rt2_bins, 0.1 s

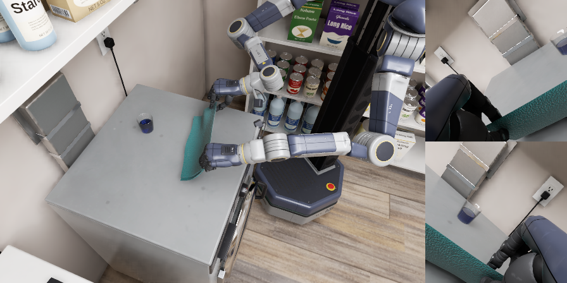R 546 -52 85, 43 -23 -88, 77 -42 48, 5, tips 17 25 124, 18 45 124, 6 45 63, -10 43 56, -22 42 51. L 671 172 85, 43 -23 -87, -77 42 -49, 0, tips 15 -35 124, 17 -53 126, 6 -45 63, -10 -43 56, -22 -42 51. Camera 854 642 845, -25 -56 -79, -91 41 0

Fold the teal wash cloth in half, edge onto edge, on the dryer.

0 120 133 116 127 126 128 255 128 128 128 128 128 128 128 128 128 128 128 128 128 128 128 119 132 117 126 126 128 255 128 128 128 128 128 128 128 128 128 128 128 128 128 128 128
